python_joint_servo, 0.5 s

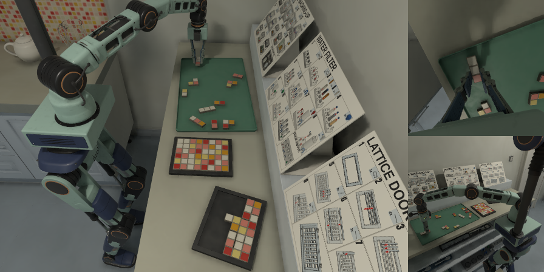R joints -57 74 5 33 -5 74 149, 401 595 50, 0 0 -100, 100 1 0, 24. Torso joints 403. Base. Camera 515 -697 835, -4 69 -73, 100 7 1
arm.servo_j([-0.988, 1.286, 0.091, 0.572, -0.092, 1.287, 2.604])
arm.gripper.move(0.024)
torso.move(0.403)
base.move(0.000, 0.000, 0.000)

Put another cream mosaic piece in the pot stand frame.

arm.servo_j([-0.836, 0.965, 0.149, 1.161, -0.144, 1.029, 2.432])
arm.gripper.move(0.018)
